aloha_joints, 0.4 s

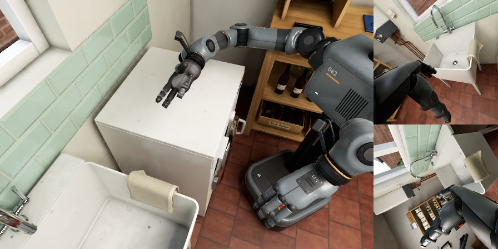R joints 43 67 -28 95 -61 21 -63, 675 -151 389, 44 72 53, 66 14 -74, 96, tips 17 -13 122, 29 106 123, 6 107 125, -13 40 67. L joints 55 69 -25 124 67 -97 56, 554 207 269, 0 0 -100, -100 0 0, 96, tips 17 13 122, 29 -106 123, 6 -107 125, -18 -107 121. Torso joints 598. Camera 832 294 825, -24 -56 -80, -91 42 -2
[0.953, 1.203, -0.434, 2.171, 1.165, -1.692, 0.978, 1.00, 0.017, 0.013, 0.122, 0.029, -0.106, 0.123, 0.006, -0.107, 0.125, -0.018, -0.107, 0.121, 0.750, 1.177, -0.490, 1.657, -1.071, 0.358, -1.105, 1.00, 0.017, -0.013, 0.122, 0.029, 0.106, 0.123, 0.006, 0.107, 0.125, -0.013, 0.040, 0.067, 0.598]

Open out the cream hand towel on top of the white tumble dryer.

[0.954, 1.203, -0.434, 2.171, 1.166, -1.693, 0.977, 1.00, 0.017, 0.013, 0.122, 0.029, -0.106, 0.123, 0.006, -0.107, 0.125, -0.018, -0.107, 0.121, 0.669, 1.062, -0.523, 1.618, -0.798, -0.085, -0.472, 1.00, 0.017, -0.013, 0.122, 0.029, 0.106, 0.124, 0.006, 0.107, 0.125, -0.013, 0.040, 0.067, 0.597]
